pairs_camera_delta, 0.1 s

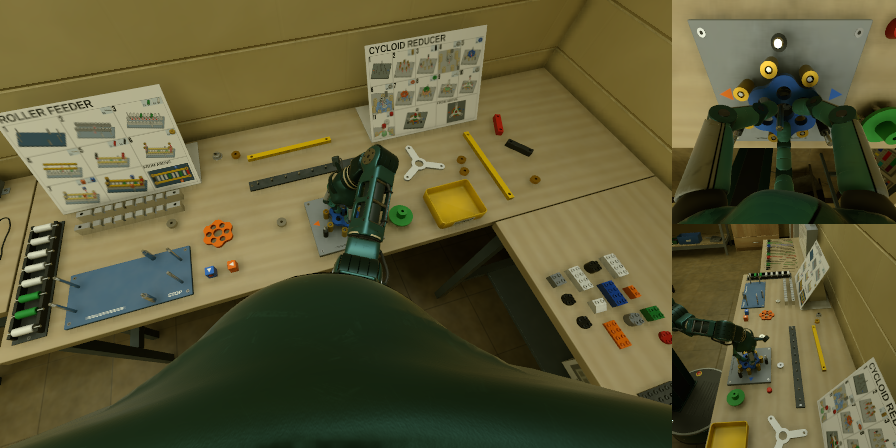R 26 -37 854, 0 48 88, 97 20 -10, 23, tips 0 -18 150, 18 10 151, -18 10 151. Base. Camera 792, 0 -48 -88

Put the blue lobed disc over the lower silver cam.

position x=+0 y=+2 z=+3 rotation rx=+0.1 ry=+0.0 rz=+0.0 grip=-15 thumb thumb_x=+0 thumb_y=+17 thumb_z=-9 index index_x=-27 index_y=-16 index_z=-18 middle middle_x=+27 middle_y=-15 middle_z=-18 | base forward=+0 left=+0 turn_left=+0.0
